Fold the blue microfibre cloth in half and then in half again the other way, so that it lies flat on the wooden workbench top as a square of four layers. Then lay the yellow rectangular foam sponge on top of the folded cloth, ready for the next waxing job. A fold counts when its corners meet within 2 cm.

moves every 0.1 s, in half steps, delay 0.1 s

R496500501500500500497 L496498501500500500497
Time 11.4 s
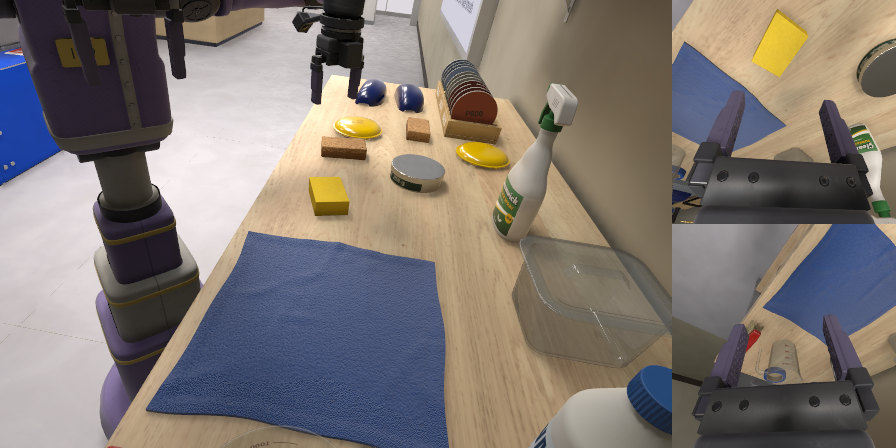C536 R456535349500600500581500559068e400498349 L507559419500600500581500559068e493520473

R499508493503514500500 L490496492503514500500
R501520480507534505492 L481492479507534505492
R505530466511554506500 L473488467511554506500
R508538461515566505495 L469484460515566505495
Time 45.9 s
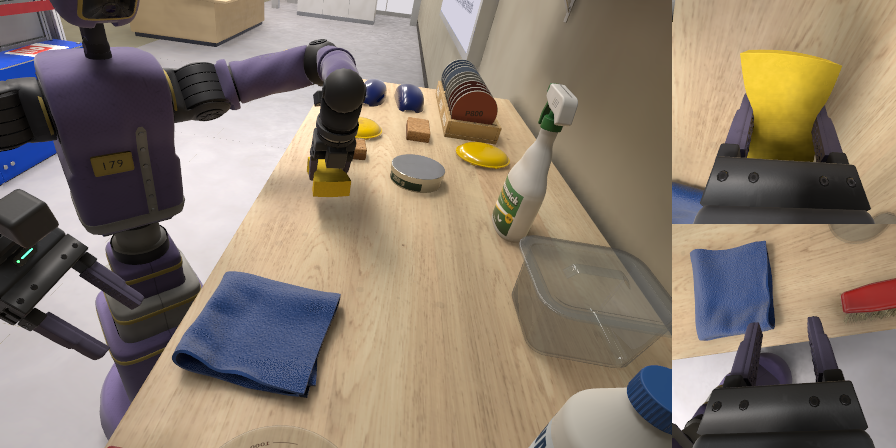C536 R461576305571570495479515403041e380562333 L507593411494595529598501518047e499551453

L494496478500516500496
L488494457500532500500
L484494444499538499500
L483492440499542499500
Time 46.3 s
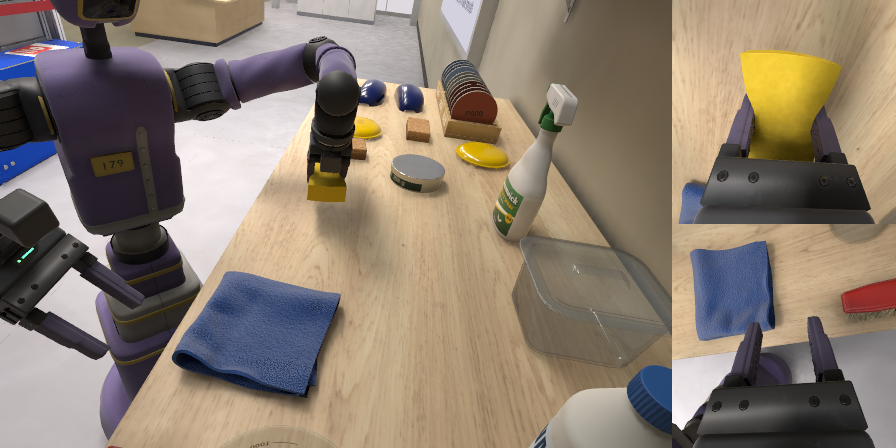C536 R461576305571570495479515403041e380562333 L505592402500595530600501498046e499548445

L483492437500546500496
L482492433499548499500
L482494430497550500500
R497498503 L483494427497552500500e481486428
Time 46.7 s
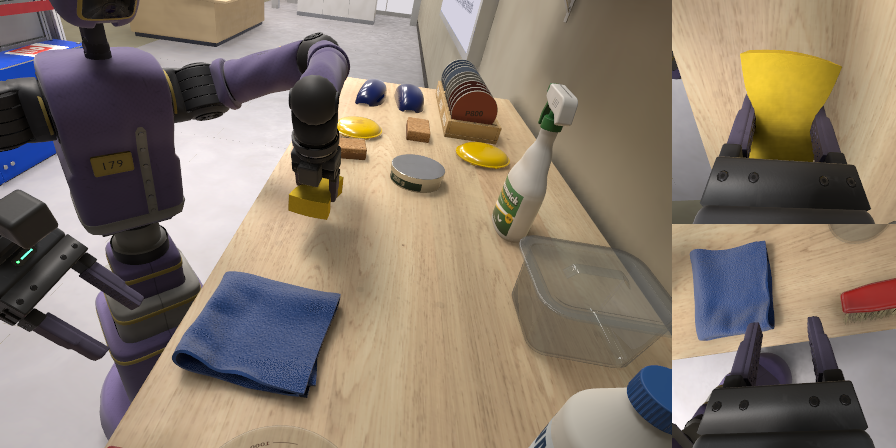C536 R461576305571570495479515403041e380562333 L502591389510595529594500467044e498545434

L483492424497554500496
L483494424499556499500
L483496421499558499500
L481496420497558500496
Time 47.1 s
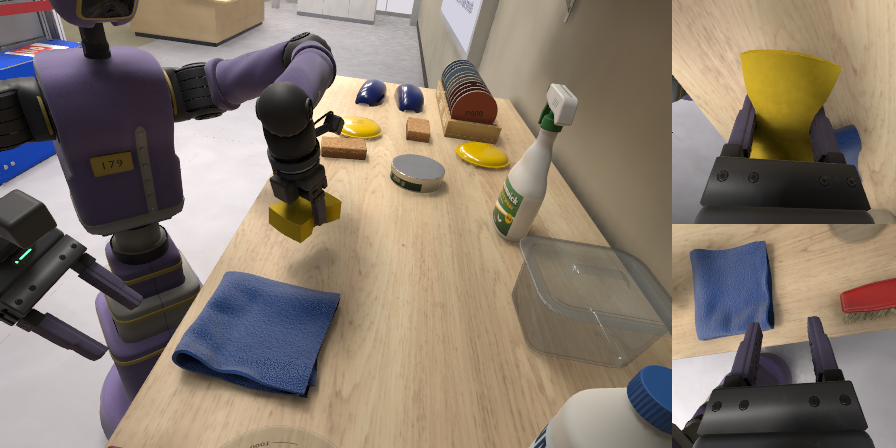C536 R461576305571570495479515403041e379562333 L499590370521595521569501428043e492543416

L481496423497556500500
L483498424497556500500
L484500426497556500500
L484502426499554499500
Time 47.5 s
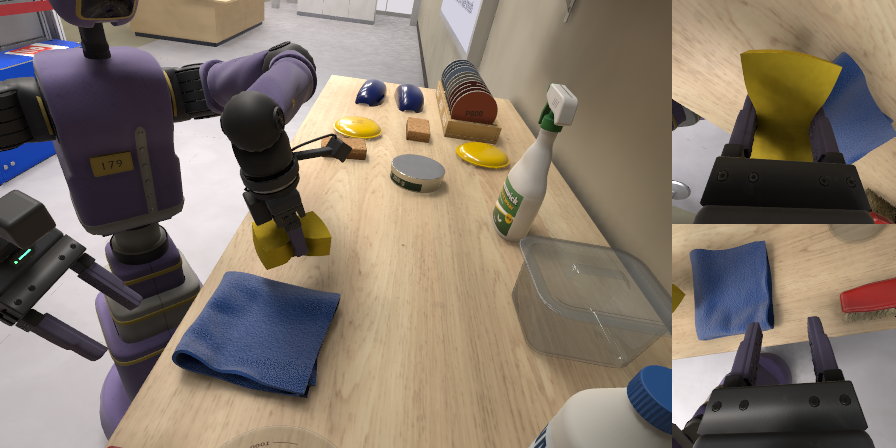C536 R461576305571570495479515403041e379562333 L495590354527596512538501407043e487544407

L485502430499552499500
L485504433497550500500
L486508437497548500500
L487514444496544498500
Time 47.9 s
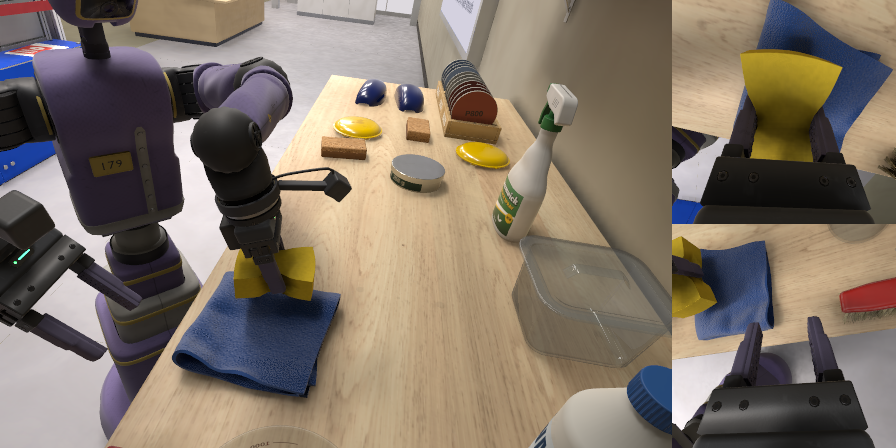C536 R461576305571570495479515403041e379562333 L492591338529596501500501400043e478548396

L491530460496532498500
L496544477499520499500
L497540494
L500528506
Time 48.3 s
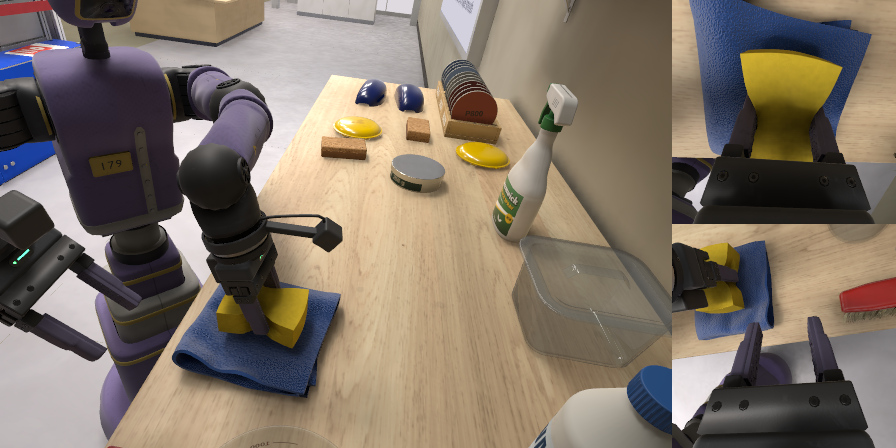C536 R461576305571570495479515403041e379562333 L490599329529596494479500402043e471556388

L500516508
L500508508
hold
hold
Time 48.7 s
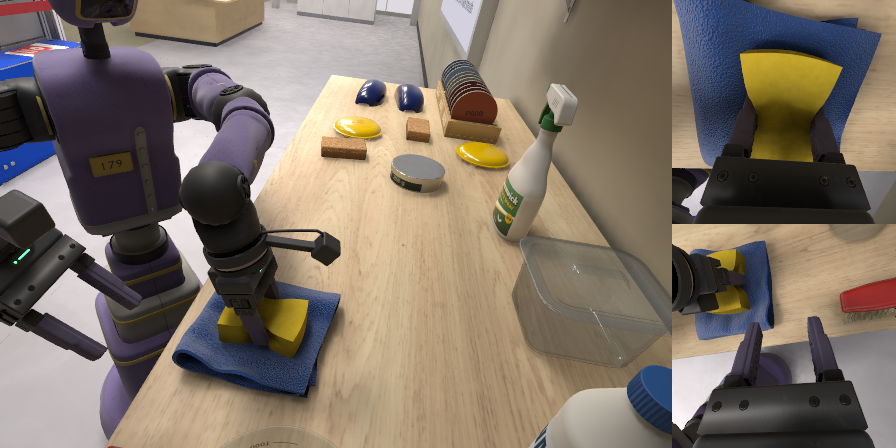C536 R461576305571570495479515403041e379562333 L491601329529595494479500402043e472557389

L500500508499500501526
hold
hold
hold
